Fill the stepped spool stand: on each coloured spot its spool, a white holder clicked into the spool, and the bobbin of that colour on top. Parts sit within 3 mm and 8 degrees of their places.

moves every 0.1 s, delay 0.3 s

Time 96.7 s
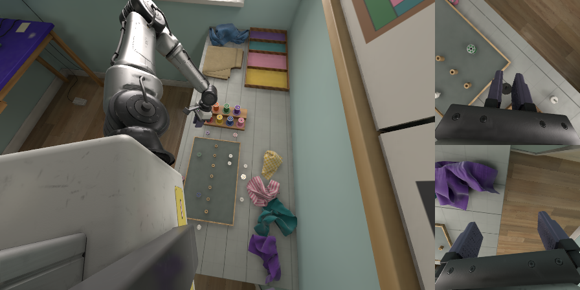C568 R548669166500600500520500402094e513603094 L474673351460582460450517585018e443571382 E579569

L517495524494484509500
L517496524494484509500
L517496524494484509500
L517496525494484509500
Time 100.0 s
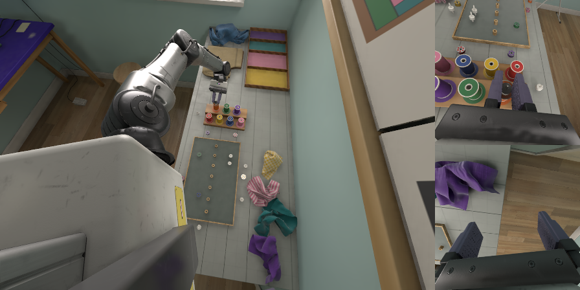C568 R548669166500600500520500402094e513603094 L497674384481550416402500522018e467594379 E579569

L500507500500500500516
L500506500
hold
hold
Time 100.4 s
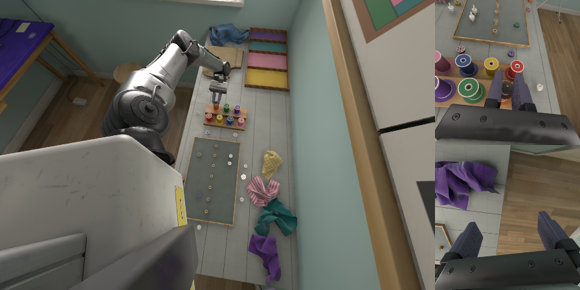C568 R548669166500600500520500402094e513603094 L497675384481550415402500522018e468595378 E579569

hold
hold
hold
hold
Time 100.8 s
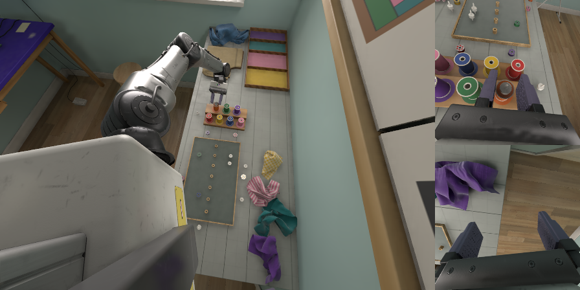C568 R548669166500600500520500402094e513603094 L497676384481550415402500522034e468596378 E579569

L500492500
L500483499500499500500
L502476494502497501500
L504474486503494503500
L508480472506490504500
L511489460508487506500
